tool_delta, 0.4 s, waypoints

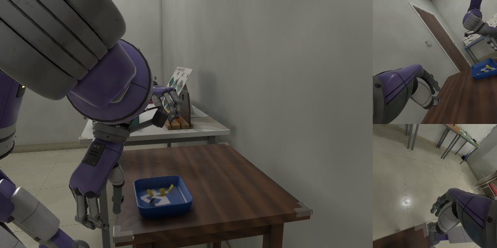R -141 278 468, 8 97 24, -51 25 -82, 23, tips 15 28 124, 24 66 125, 6 66 126, -10 40 66. L -47 192 921, 40 83 -38, -60 56 58, 11, tips 14 -34 124, 24 -60 125, 6 -60 125, -10 -40 66. Base. Camera 331, 0 23 97, 100 0 0

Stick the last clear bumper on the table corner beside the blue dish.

R499492493500500500504t500496500i500502500m500502500r500500500 L500500500500500500505t501504500i499496500m500496500r500500499 B500500500
